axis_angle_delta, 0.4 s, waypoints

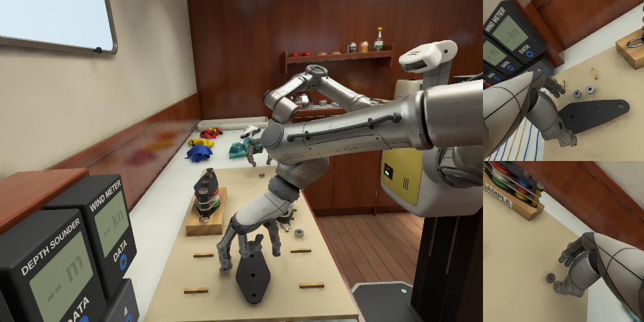R 545 -251 900, 0 0 -100, 100 0 0, 41, tips 14 22 134, 25 79 136, 7 79 135, -11 43 71. L 598 326 893, 2 1 -100, -95 -31 -2, 90, tips 10 2 134, 25 -104 136, 7 -104 135, -11 -43 71. Base. Camera 593 818 1269, 3 -95 -32, -100 -1 -6

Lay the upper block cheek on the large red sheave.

right position: 0.0 0.0 0.0; rotation: -0.15 0.37 -0.92 0.9; gripper: 4.1; thumb: 0.0 0.0 0.0; index: 0.1 -0.1 0.0; middle: 0.0 -0.1 0.0; ring: 0.0 0.0 0.0
left position: 0.0 0.1 -3.9; rotation: -0.85 0.28 -0.44 0.1; gripper: 7.5; thumb: 0.2 -0.8 0.0; index: 0.0 0.8 0.0; middle: 0.0 0.8 0.0; ring: 0.0 0.0 -0.1
base: 0.0 0.0 0.0
